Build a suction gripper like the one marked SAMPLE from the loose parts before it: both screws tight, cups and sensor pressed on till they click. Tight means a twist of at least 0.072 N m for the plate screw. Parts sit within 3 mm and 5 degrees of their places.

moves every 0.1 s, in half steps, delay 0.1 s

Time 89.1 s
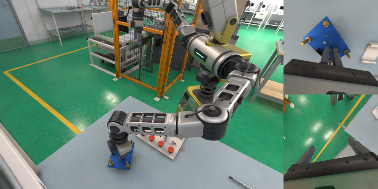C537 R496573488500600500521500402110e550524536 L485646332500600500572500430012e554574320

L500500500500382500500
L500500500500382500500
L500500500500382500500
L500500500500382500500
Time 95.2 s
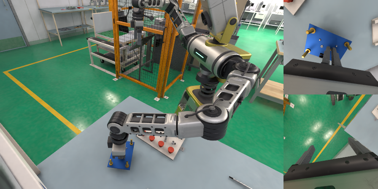C537 R496573489500600500521500402110e550523536 L485647331500600500500500400022e554574320

hold
L499498502
L499496502
L500494500500492500500
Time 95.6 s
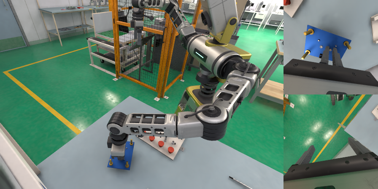C537 R496573488500600500521500402110e550523536 L485647331500600501499501400012e554574320

L500494500500450500500
L499498502500406500500
L500500500498386499500
L500500500498382499500
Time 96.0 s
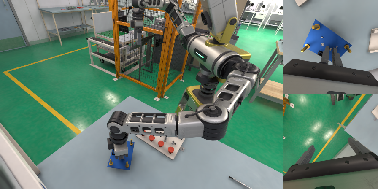C537 R496573488500600500521500402110e550523536 L485646331500600500545500411012e554574320

L500500500500382500500
L500500500500382500500
L500500500500382500500
L499500502500382500500e500494500
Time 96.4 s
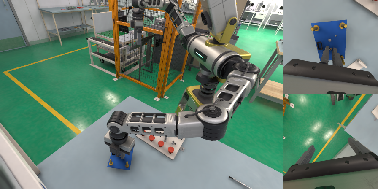C537 R496573488500600500521500402110e550523536 L485646331500600500598500480012e554574320

L500500500500382500500
L500500500500382500500
L500500500500382500500
L500500500500382500500
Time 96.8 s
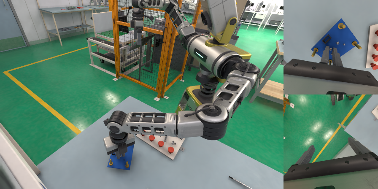C537 R496573489500600500521500402110e550524536 L485646331500600500577499564012e554574320

L500500500498382499500
L500500500498382499500
L500500500500382500500
L500500500500382500500
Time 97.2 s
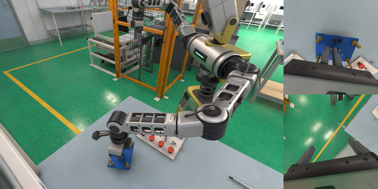C537 R496573488500600500521500402110e550524536 L485646331500600500498500600012e554574320

L500500500500382500500e500494500
L500500500500382500500
L500500500500384500500
L500502500498384499500
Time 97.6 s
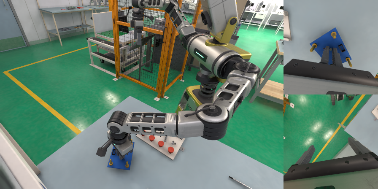C537 R496573488500600500521500402110e550523536 L485646331500600500421500561012e554574320

L500500500498382499500
L500500500500382500500
L500500500500382500500
L500500500500382500500
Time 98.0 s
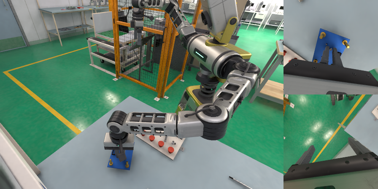C537 R496573489500600500521500402110e550523536 L485646331500600500403500477012e554574320

L500500500500382500500e500494500
L500500500500390500500
L499498502500432500500
L500500500500476500500
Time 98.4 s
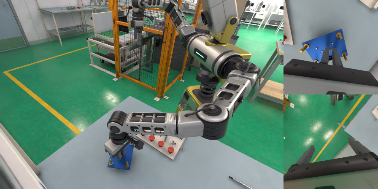C537 R496573488500600500521500402110e550523536 L485646331500600500451500413012e554573320

hold
hold
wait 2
L500504500
L500506500500500500488
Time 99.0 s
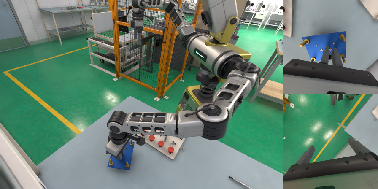C537 R496573488500600500521500402110e550523536 L485646331500600500454500411012e554573320

hold
hold
hold
L500502500500508500500
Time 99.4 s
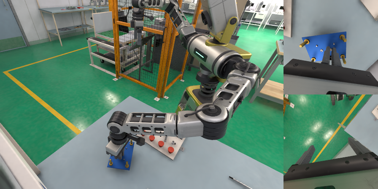C537 R496573489500600500521500402110e550523536 L485647331500600500454500411007e554574320

L500502500500550500500
L500502500500594500500
L500502500500614500500
L500502500500616500500
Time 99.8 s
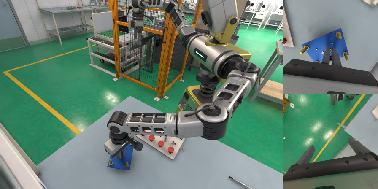C537 R496573488500600500521500402110e550523536 L485647331500600500418500442007e554574320

L500502500500618500500
L500502500500618500500
L500502500500618500500
L500502500500618500500
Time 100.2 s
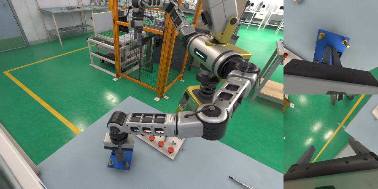C537 R496573489500600500521500402110e550523536 L485647331500600500404500527007e554574320

L500502500500618500500
L500502500500618500500
L500502500500618500500
L500502500500618500500e500494500
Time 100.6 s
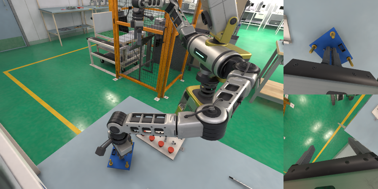C537 R496573489500600500521500402110e550523536 L485647331500600500461500592007e554575320

L500502500500618500500
L500502500500618500500
L500502500500618500500
L500502500500618500500
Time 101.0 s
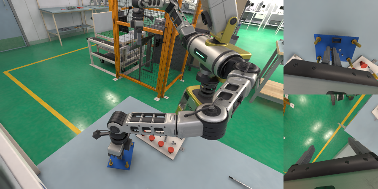C537 R496573489500600500521500402110e550523536 L485647331500600500548500588007e554574320

L500502500500618500500
L500502500500618500500
L501502498501618498500
L501502498501618498500
